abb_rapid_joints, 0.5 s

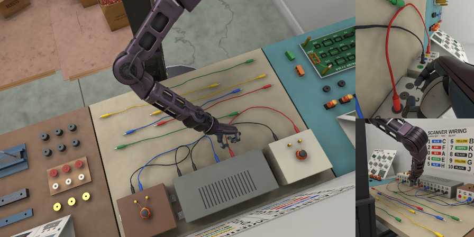R joints -61 27 34 99 -50 4 38, 148 -529 63, 24 -71 -67, 94 33 -1, 10, tips 14 23 91, 14 56 91, 6 36 62, -8 34 55, -18 33 50. Torso joints 786. Base. Camera -41 -739 965, 1 36 -93, 99 -14 -5
MoveAbsJ [-60.8,26.6,34.4,98.5,-50.3,4.1,37.8], vmax, fine, tool0;
g_MoveTo 10.4;
Set_thumb [14.3,23.1,90.8];
Set_index [14.4,55.8,91.4];
Set_middle [5.6,36.3,62.4];
Set_ring [-8.3,33.9,55.3];
Set_little [-17.7,32.5,49.7];
Set_torso [786.0];
Set_base [0.0,0.0,0.0];

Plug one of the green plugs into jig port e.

MoveAbsJ [-66.9,26.5,37.7,105.1,-54.4,18.1,36.1], vmax, fine, tool0;
g_MoveTo 10.9;
Set_thumb [14.4,23.1,90.8];
Set_index [14.9,55.6,91.3];
Set_middle [5.6,36.3,62.5];
Set_ring [-8.3,34.0,54.8];
Set_little [-17.8,32.8,49.0];
Set_torso [785.2];
Set_base [0.0,-0.1,0.0];
